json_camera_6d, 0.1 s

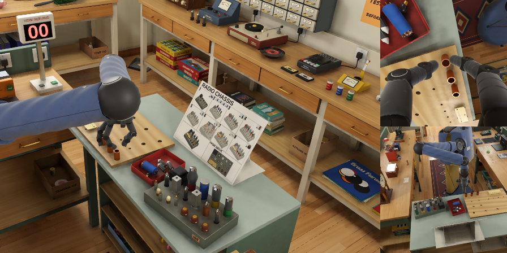R -294 66 1770, -10 82 56, -96 7 -27, 46, tips 0 -22 177, 15 21 178, -15 72 178. Base. Camera 1127, 6 -84 -53
{"arm": {"position": [-0.294, 0.066, 1.770], "rotation": [0.262, 0.568, -0.780, -0.960, 0.067, -0.274], "gripper": 0.046, "thumb": [0.000, -0.022, 0.177], "index": [0.015, 0.021, 0.178], "middle": [-0.015, 0.072, 0.178]}, "base": [0.000, 0.000, 0.000]}

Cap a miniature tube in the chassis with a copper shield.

{"arm": {"position": [-0.302, 0.062, 1.781], "rotation": [0.263, 0.572, -0.777, -0.959, 0.064, -0.277], "gripper": 0.046, "thumb": [0.000, -0.023, 0.177], "index": [0.015, 0.021, 0.177], "middle": [-0.015, 0.072, 0.178]}, "base": [0.000, 0.000, 0.000]}
